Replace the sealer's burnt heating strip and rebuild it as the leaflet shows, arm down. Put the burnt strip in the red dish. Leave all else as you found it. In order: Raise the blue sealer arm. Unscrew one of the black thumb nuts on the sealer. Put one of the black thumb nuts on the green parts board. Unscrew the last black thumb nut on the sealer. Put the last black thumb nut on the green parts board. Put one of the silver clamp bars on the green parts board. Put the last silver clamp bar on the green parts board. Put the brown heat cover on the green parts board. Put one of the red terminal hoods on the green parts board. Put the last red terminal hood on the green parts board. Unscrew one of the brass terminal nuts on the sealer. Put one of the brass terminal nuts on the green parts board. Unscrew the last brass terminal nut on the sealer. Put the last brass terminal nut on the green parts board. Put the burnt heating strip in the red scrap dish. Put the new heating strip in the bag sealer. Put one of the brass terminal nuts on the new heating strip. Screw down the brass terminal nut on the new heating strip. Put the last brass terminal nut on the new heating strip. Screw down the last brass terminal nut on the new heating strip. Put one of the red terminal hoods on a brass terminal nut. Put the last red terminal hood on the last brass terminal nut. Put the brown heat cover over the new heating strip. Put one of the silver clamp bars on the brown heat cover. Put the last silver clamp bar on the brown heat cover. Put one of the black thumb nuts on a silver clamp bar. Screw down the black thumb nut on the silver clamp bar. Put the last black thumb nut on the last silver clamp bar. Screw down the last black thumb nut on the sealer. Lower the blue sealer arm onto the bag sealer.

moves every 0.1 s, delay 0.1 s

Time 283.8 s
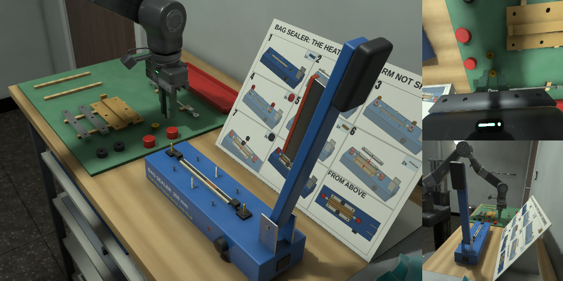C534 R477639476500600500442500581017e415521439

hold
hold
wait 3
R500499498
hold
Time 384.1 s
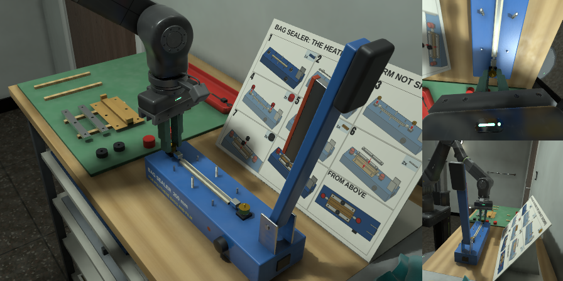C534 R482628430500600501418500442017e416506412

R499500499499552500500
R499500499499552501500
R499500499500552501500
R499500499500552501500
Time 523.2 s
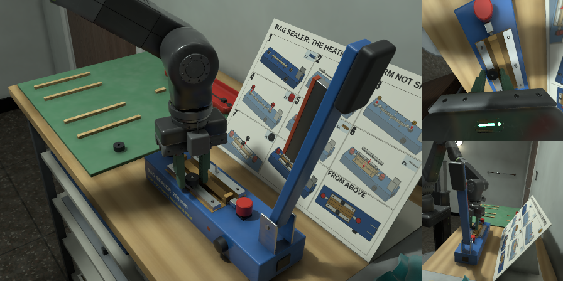C534 R493629403500600500585500553031e423508400

R499500500500448500500
R500499500500447500500
R499499499500447500500
R499500499500448500500
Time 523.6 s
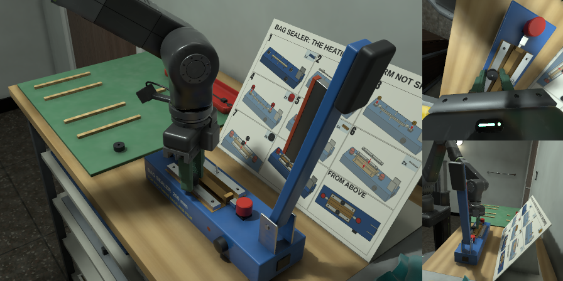C534 R493629403500600500523500597031e423508400

R499500499500448500500
R499499500500448500500
R499499500500448500500
R499499500500447499500
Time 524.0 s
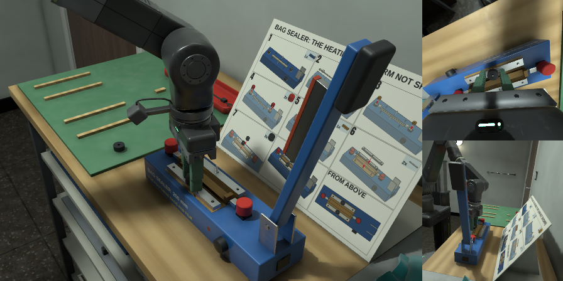C534 R493629403500600500449500586031e423508400

R499499499500447499500
R499499499500448500500
R500500500500448500500
R500500500500448500500
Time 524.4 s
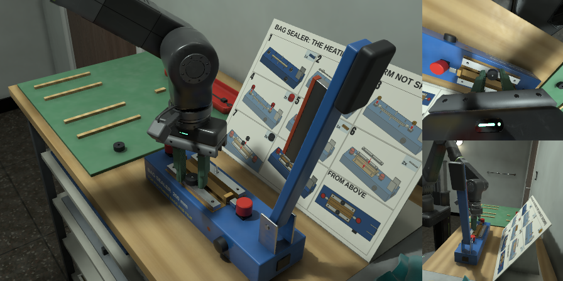C534 R493629403500600500403500525031e423508400

R499499500500447500500
R499499499500447499500
R499499499500448499500
R499499499500448500500
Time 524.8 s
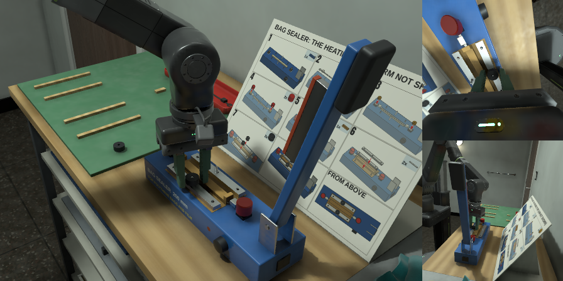C534 R493629403500600500414500449031e423508400

R499499500500448500500
R499500500500448500500
R499500500500450500500
R499500500500461500500
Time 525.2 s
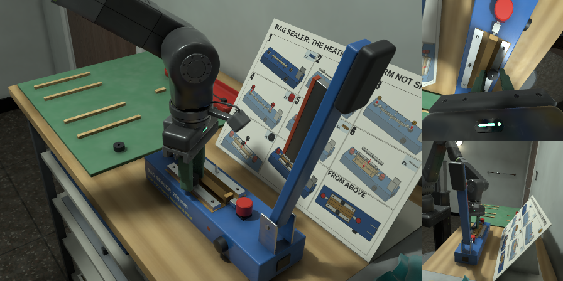C534 R493629403500600500473500404031e423509401

R499499500500475500500
R499499500500488500500
hold
hold
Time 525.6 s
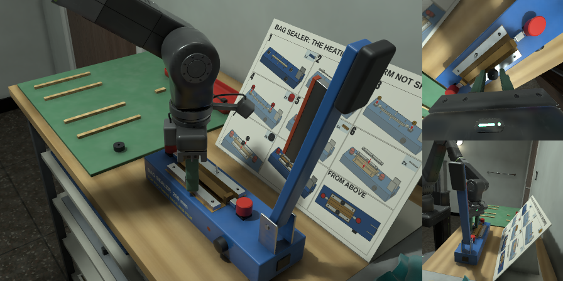C534 R493629403500600500505500400031e423509401

R499500499500500499469
hold
hold
R500499500
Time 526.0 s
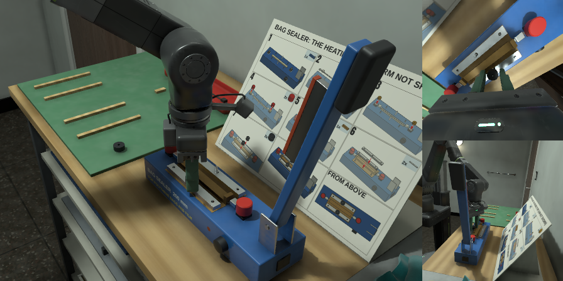C534 R493629403500600500505500400031e423508401

hold
hold
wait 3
R499499500501502500500
R499499500501510500500
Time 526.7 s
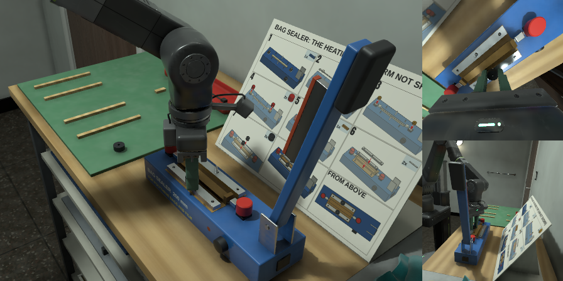C534 R493629403500600500505500400023e423508401

R499499500500520500500
R500499500500534500500
R500499500501546500500
R500499500501551500500
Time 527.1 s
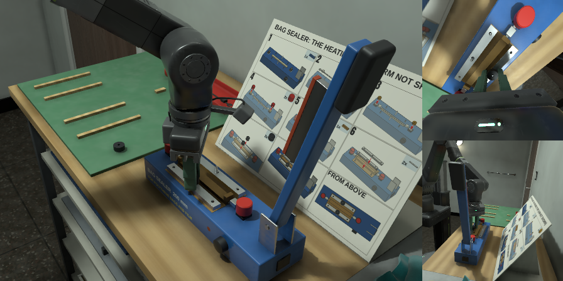C534 R493629403500600500467500405023e423508401

R500499500500552500500
R500499500500552500500
R500499500500552500500
R500499500500552500500
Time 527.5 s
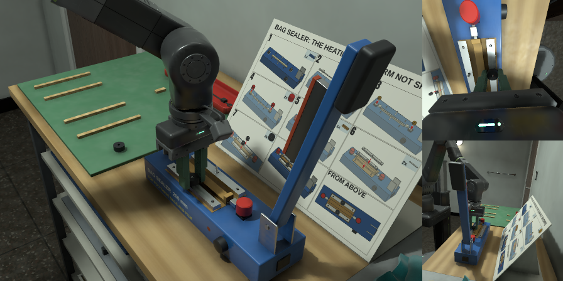C534 R493629403500600500411500455023e423509401

R500499500500552500500
R499499499500552500500
R499499499500553500500
R499499499500553500500
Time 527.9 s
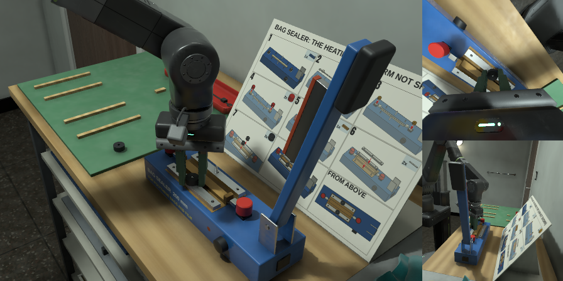C534 R493629403500600500405500530023e423509401

R499499500500552500500
R499499500500552500500
R499499500500552500500
R499499500500552500500
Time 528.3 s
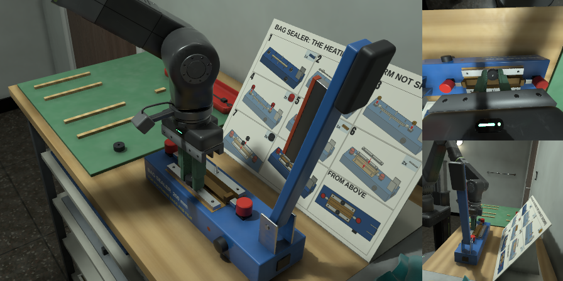C534 R493629403500600500453500588023e423509401

R499499500500552500500
R499499500500552500500
R499499500500552500500
R499499500500552500500
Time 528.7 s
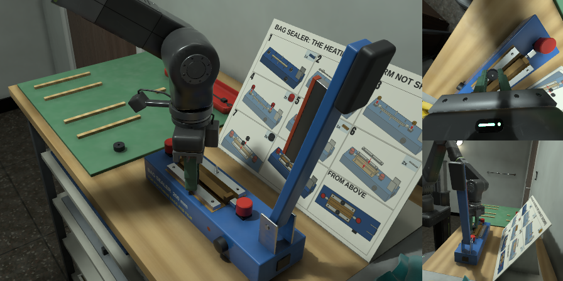C534 R493629403500600500528500596023e423509400

R499499499500552500500
R499499499500552500500
R499499500500552500500
R499499500500552500500
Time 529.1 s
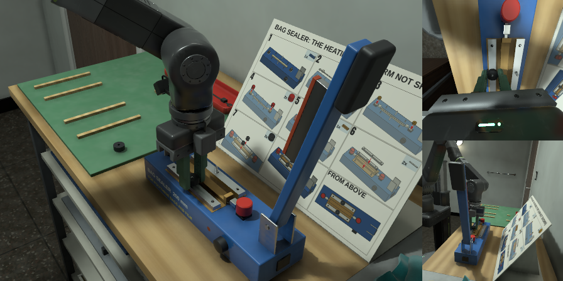C534 R493629403500600500587500550023e423508400

R499499500500552500500
R499499500500552500500
R499499500500552500500
R499499499500552500500
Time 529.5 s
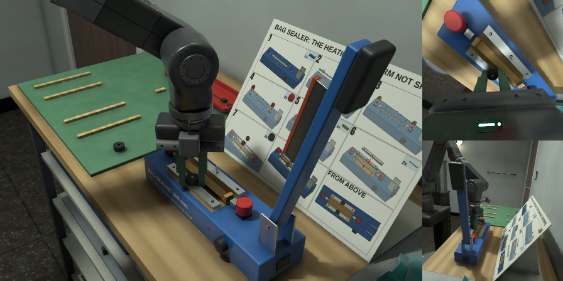C534 R493629403500600500597500475023e423508400

R499499499500550500500
R499499499500539500500
R499499499500525500500
R499499500500514500500
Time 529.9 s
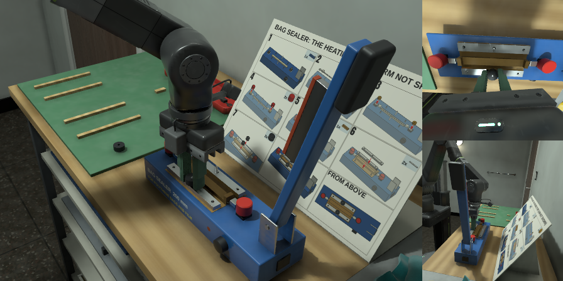C534 R493629403500600500563500422023e423508400

R499499500500508500500
hold
hold
hold
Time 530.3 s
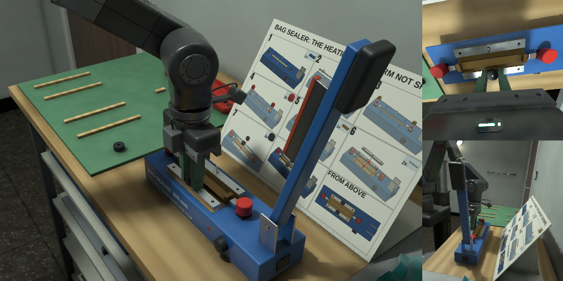C534 R493629403500600500554500416023e423508401

R499498499500500500514
R499498499500500500508
hold
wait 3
R500500500500498500500
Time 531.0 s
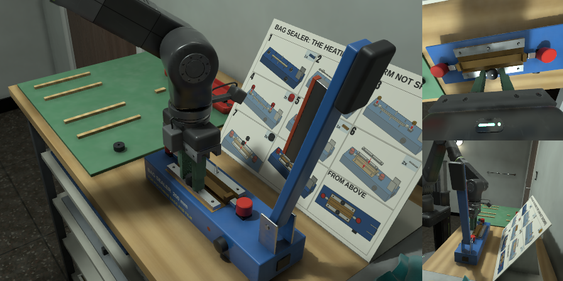C534 R493629403500600500554500416031e423508400

R499500500500490500500
R499500500500480500500
R499499500500467500500
R499499500500456500500
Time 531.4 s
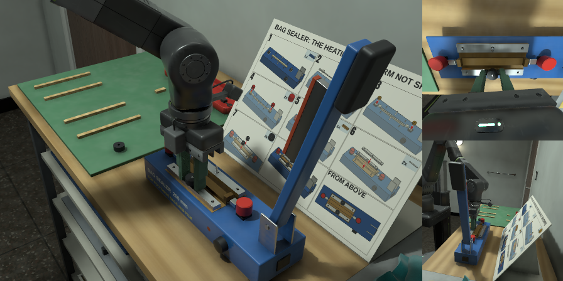C534 R493629403500600500576500435031e423508400

R499500500500451500500
R499500499500450500500
R499499499500450500500
R499499500500450500500
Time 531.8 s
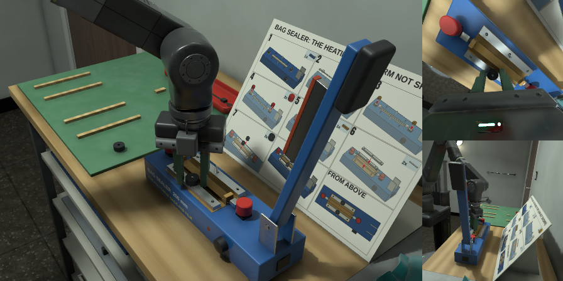C534 R493629403500600500600500503031e423508400

R499499500500449500500
R499500500500449500500
R500499499500450500500
R499499500500450500500
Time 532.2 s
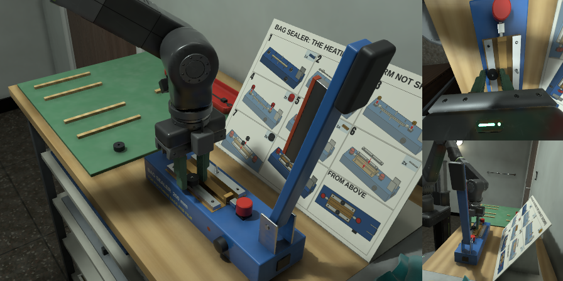C534 R493629403500600500571500570031e423508400

R499499500500450500500
R499500500500450500500
R500500499500450500500
R500499499500450500500
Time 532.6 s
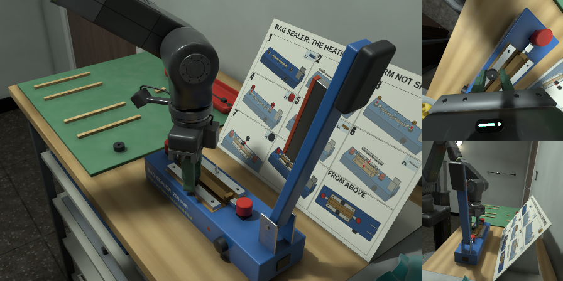C534 R493629403500600500505500600031e423508400

R499499499500450500500
R499499500500450500500
R499500500500450500500
R499500500500452500500
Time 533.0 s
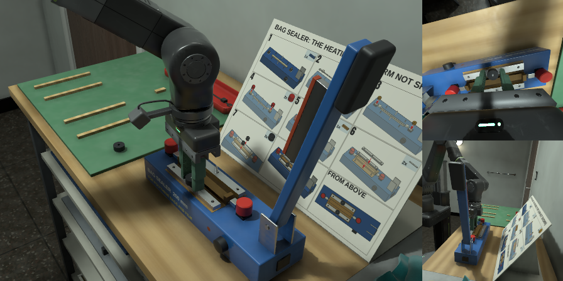C534 R493629403500600500436500577031e423509400

R499499499500463500500
R499499499500476499500
R499499500500488499500
R499499500500496500500
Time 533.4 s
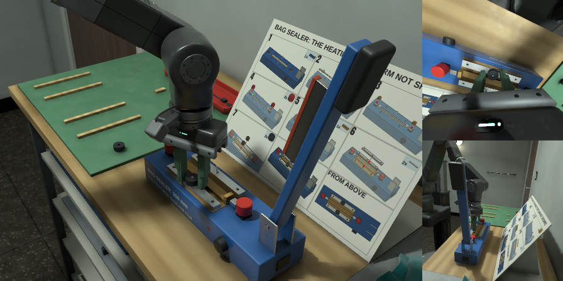C534 R493629403500600500411500546031e423508400

hold
hold
R499500500500500500469
hold
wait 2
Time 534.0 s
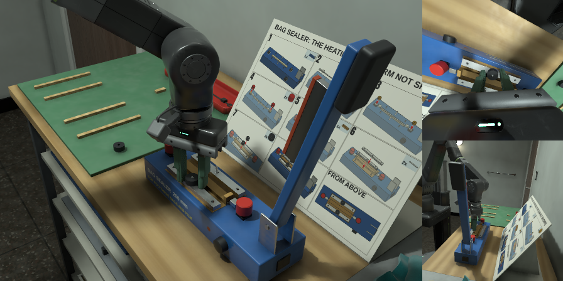C534 R493629403500600500411500545031e423509400

hold
hold
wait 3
R499499499500502500500
R499499499500510500500
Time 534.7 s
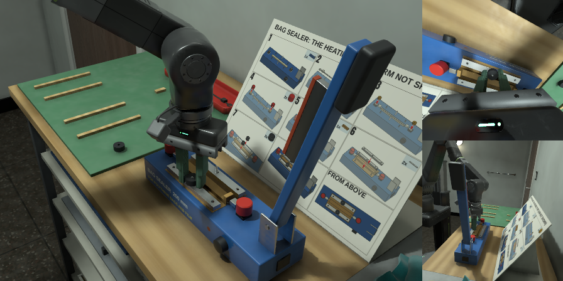C534 R493629403500600500411500546023e423509400

R499499499500520500500
R499499499500533500500
R499499499500544500500
R499499499500549500500
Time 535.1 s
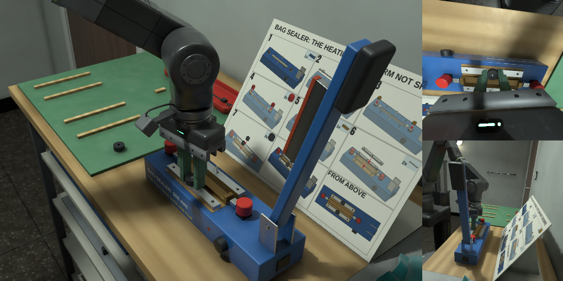C534 R493629403500600500441500581023e423508400

R499499499500550500500
R499499499500550500500
R499499499500550500500
R499499500500550500500
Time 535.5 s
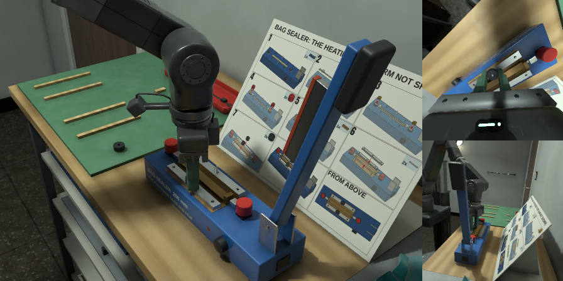C534 R493629403500600500511500599023e423508400

R499499500500548500500
R499499500500537500500
R499499500500525500500
R499499500500514500500
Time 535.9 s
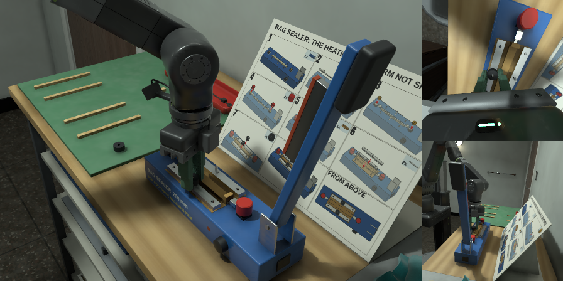C534 R493629403500600500562500579023e423508400

R499499500500507500500
R499499500500503500500
hold
hold
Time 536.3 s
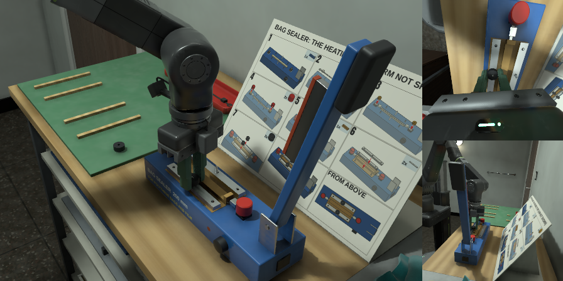C534 R493629403500600500567500574023e423508400

R499499500500508500500
R499499500500515500500
R499499500500517500500
R499499500500516500500
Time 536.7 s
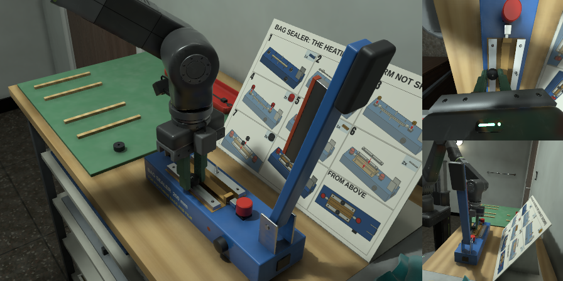C534 R493629403500600500578500562023e423508400

R499499500500511500500
hold
hold
R499499500500507500500
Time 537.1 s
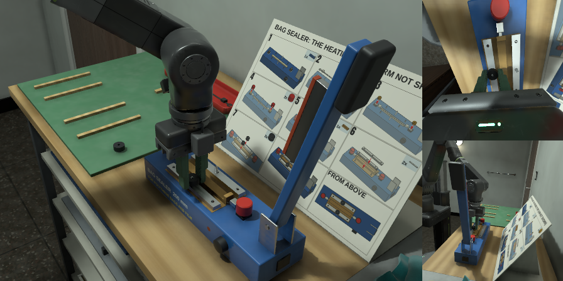C534 R493629403500600500584500554023e423508400

R499499500500514500500
R499499500500518500500
R499499500500517500500
R499499500500511500500
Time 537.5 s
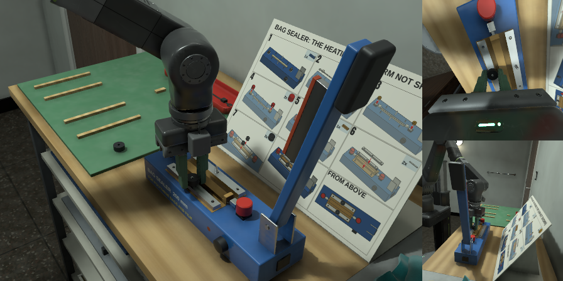C534 R493629403500600500594500534023e423508400

hold
hold
R499499500500505500500
R499499500500510500500
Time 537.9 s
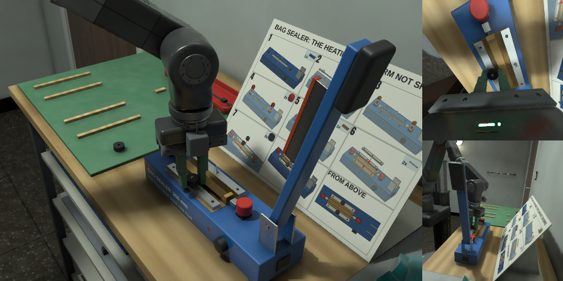C534 R493629403500600500596500529023e423508400

R499499500500512500500
R499499500500511500500
R499499500500507500500
hold
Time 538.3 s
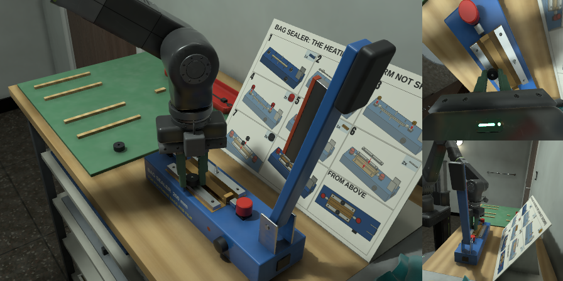C534 R493629403500600500599500515023e423508401

R499499500500502500500
hold
hold
R499499500500506500500
